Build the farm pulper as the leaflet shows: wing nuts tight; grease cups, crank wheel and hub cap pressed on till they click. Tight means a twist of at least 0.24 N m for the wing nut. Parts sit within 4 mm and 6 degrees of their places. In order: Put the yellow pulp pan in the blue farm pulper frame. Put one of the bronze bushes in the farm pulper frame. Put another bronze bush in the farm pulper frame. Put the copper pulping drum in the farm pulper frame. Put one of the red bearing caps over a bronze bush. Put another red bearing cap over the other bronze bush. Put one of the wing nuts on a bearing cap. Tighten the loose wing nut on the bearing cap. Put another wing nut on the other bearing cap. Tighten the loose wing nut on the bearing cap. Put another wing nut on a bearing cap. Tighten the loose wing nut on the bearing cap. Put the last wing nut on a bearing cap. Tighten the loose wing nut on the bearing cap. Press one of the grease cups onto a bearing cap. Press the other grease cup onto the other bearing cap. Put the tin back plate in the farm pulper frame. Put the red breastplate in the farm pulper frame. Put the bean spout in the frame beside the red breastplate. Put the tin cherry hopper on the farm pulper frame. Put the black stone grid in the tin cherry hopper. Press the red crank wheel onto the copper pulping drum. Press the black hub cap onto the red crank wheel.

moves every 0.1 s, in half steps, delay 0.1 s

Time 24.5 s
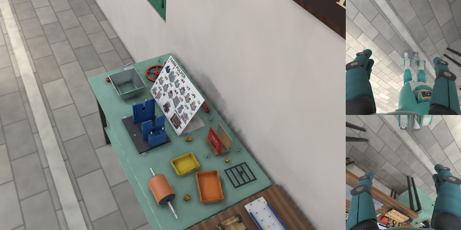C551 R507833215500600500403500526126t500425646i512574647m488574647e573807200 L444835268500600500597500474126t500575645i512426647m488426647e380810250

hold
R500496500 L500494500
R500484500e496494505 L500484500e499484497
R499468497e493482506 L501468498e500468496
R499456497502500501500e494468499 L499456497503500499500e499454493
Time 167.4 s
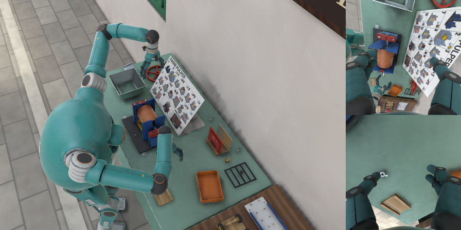C551 R510878480514599499599486492100t500441645i512558647m488558646e494814406 L483809579500600500580500560116t500567645i512434646m488434646e417768610

R486498496496468505500t500513500i500488500m500487500
R485496493496456505500i500488500m500487500
R485496493494450504500t500507500i500488500m500487500
R487496494493448506500t500504500i500488500m500487500
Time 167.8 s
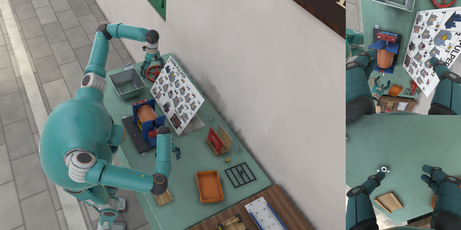C551 R508878479512599500598488517077t500452645i512547647m488546646e494813405 L483809579500600500580500560116t500567645i512434646m488434646e417768610

R487498494495446506500t500504500i500488500m500488500e504484495
R486498496496446505500t500506500i500488500m500488500e502484495
R486498496496446505500t500508500i500488500m500488500
R489496495496446505500t500512500i500488500m500488500
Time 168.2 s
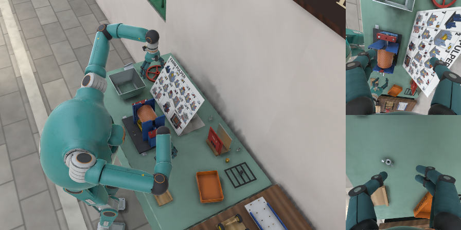C551 R505877478509600500584493554058t500458645i512533647m488532646e495810404 L483809579500600500580500560116t500567645i512434646m488434646e418768610

R489498495496446505500t500512500i500490500m500495500
R489498495498446505500t500512500i500495500m500495500
R489498495498446505500t500512500i500496500m500497500
R489498495498446505500t500506499i500494499m500493499
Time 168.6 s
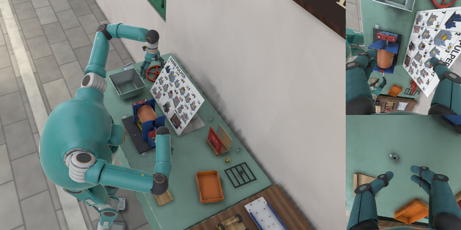C551 R502877477505600500555497583035t500471645i512523647m488523646e495808403 L483809579500600500580500560116t500567645i512434646m488434646e417768610

R488498497498446505500t500502500i500499500m500498500
R486500496498448505500t500505499i500496499m500497499
R483504494500452504500t500514496i500491497m500491497
R479518493501464503500t500502500i500499500m500499500e499502493
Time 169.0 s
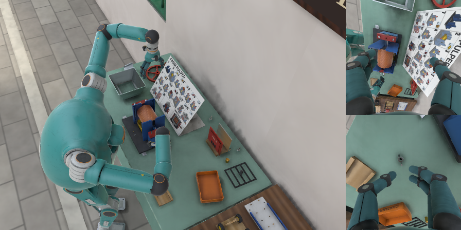C551 R499876476501600500519500598024t500478645i512519646m488519646e495807402 L483809579500600500580500560116t500567645i512434646m488434646e417768610

R480530491499480502500t500498501i500504501m500503501
R488522497499492502500
Ri500504501
R500500500
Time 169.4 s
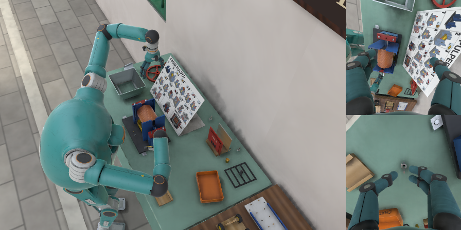C551 R496881475500600500505500600024t500479645i512520646m488520646e494809401 L483809579500600500580500560116t500567645i512434646m488434646e418768610

hold
R500504500
R499526502
R498544505500502500500
R498542504
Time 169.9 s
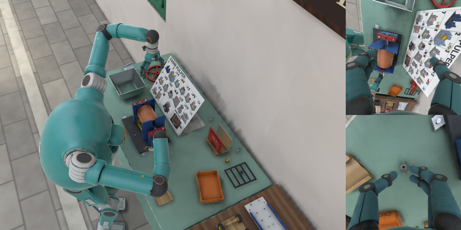C551 R496884475500600500506500600025t500478645i512521647m488520646e494810402 L483809579500600500580500560116t500567645i512434646m488434646e417768610

R499528502
R500524500
R502524501
R502516501
